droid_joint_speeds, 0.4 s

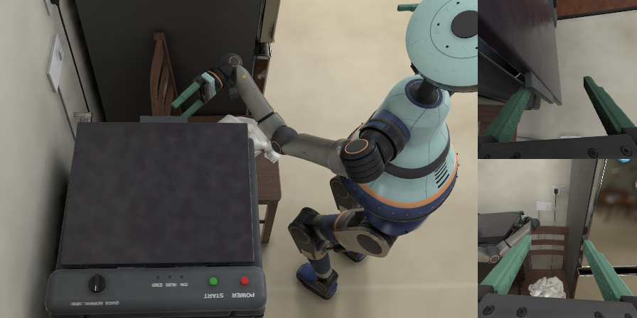R joints 40 55 45 143 -70 90 29, 282 -231 1262, 74 66 -14, 66 -75 -5, 80. L joints 51 -1 -6 66 -82 -100 -26, 552 417 1049, 0 99 -14, 1 14 99, 80. Torso joints 316. Camera -126 1014 2263, 31 -42 -85, -73 -68 7

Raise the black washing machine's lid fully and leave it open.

[0.00, 0.00, -0.01, 0.00, 0.00, -0.01, 0.00, 0.00, 0.15, 0.08, 0.10, 0.76, 0.28, 0.18, -0.93, 0.01, 0.000]
